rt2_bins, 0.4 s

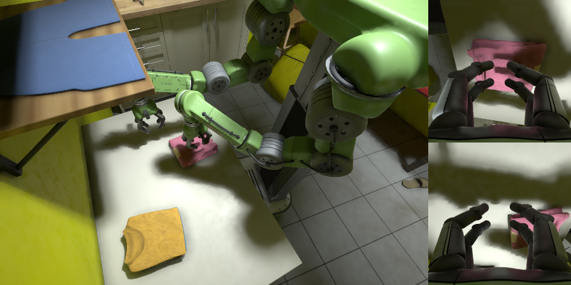R 536 -162 94, -7 0 -100, -98 -18 7, 36, tips 18 -26 146, 18 26 147, -18 26 146, -18 -26 147. L 363 -39 89, -7 -8 -99, 96 27 -9, 21, tips 18 19 144, 18 -18 144, -18 -18 144, -18 18 144. Base. Camera 426 424 792, -15 -53 -84, -97 25 2

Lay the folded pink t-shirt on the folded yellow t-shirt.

0 102 156 120 130 140 142 182 128 128 128 128 128 128 128 128 128 128 128 128 167 148 123 126 140 128 184 128 130 129 128 126 129 128 126 129 128 130 129 128 128 128
